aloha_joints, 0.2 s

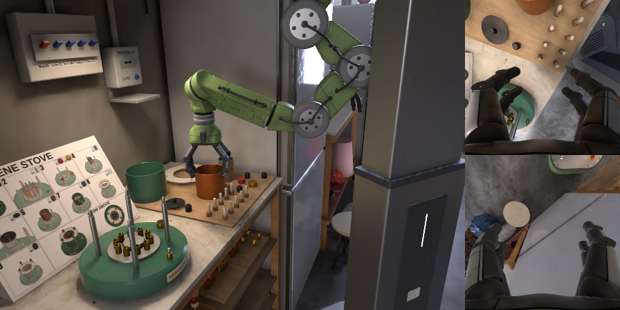R joints 14 -19 83 54 106 164 1, 465 -296 226, 0 0 -100, 0 100 0, 126, tips 18 -74 147, 18 74 147, -18 74 147, -18 -74 147. L joints 55 -53 81 85 120 148 126, 237 422 167, 0 0 -100, -48 -88 0, 79, tips 18 51 147, 18 -44 147, -18 -44 147, -18 44 147. Torso joints 761. Base. Camera -660 726 542, 87 -37 -33, -41 -91 -4
[0.968, -0.919, 1.410, 1.476, 2.095, 2.585, 2.194, 0.63, 0.018, 0.051, 0.147, 0.018, -0.044, 0.147, -0.018, -0.044, 0.147, -0.018, 0.044, 0.147, 0.250, -0.340, 1.452, 0.948, 1.845, 2.861, 0.025, 1.00, 0.018, -0.074, 0.147, 0.018, 0.074, 0.147, -0.018, 0.074, 0.147, -0.018, -0.074, 0.147, 0.761, 0.000, 0.000, 0.000]

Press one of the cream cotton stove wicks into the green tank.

[1.002, -0.957, 1.338, 1.538, 2.173, 2.484, 2.073, 0.48, 0.018, 0.042, 0.147, 0.018, -0.032, 0.147, -0.018, -0.032, 0.147, -0.018, 0.032, 0.147, 0.250, -0.339, 1.450, 0.948, 1.846, 2.861, 0.025, 1.00, 0.018, -0.074, 0.147, 0.018, 0.074, 0.147, -0.018, 0.074, 0.147, -0.018, -0.074, 0.147, 0.761, 0.000, 0.000, 0.000]
